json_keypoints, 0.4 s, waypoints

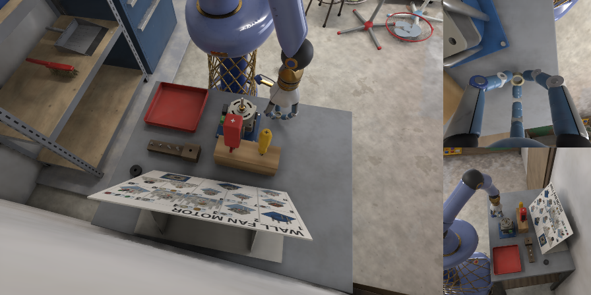R 368 273 34, 0 0 -100, -65 76 0, 22, tips 0 -18 146, 17 10 146, -17 9 146. Base. Camera 830 219 688, -41 -14 -90, -23 97 -5
{"arm": {"points": [368.1, 273.2, 153.6, 381.9, 257.2, 33.6, 354.8, 288.8, 33.5], "thumb": [0.0, -17.8, 146.4], "index": [16.7, 10.1, 146.1], "middle": [-16.5, 9.5, 146.3]}, "base": [0.0, 0.0, 0.000]}

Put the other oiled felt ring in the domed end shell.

{"arm": {"points": [366.2, 255.6, 225.4, 375.1, 244.9, 105.4, 358.4, 266.2, 105.3], "thumb": [0.0, -15.0, 145.2], "index": [14.1, 8.3, 144.9], "middle": [-13.8, 7.7, 145.1]}}
